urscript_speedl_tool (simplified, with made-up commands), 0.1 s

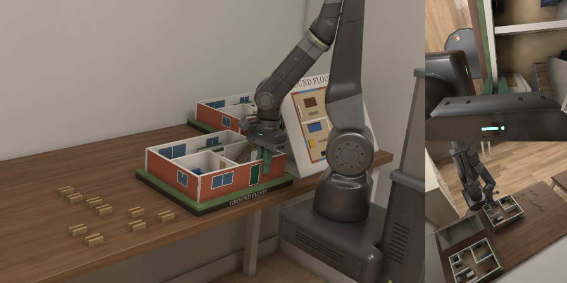R 176 592 1400, -1 100 0, -65 -1 76, 8. Base. Camera 1460, 2 35 94, 100 -6 0

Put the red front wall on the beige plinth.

speedl(in_tool([0.004, -0.004, 0.004, 0.06, -0.10, 0.01]), a=5)
rq_move(205)
set_base([0.000, 0.000, 0.00])
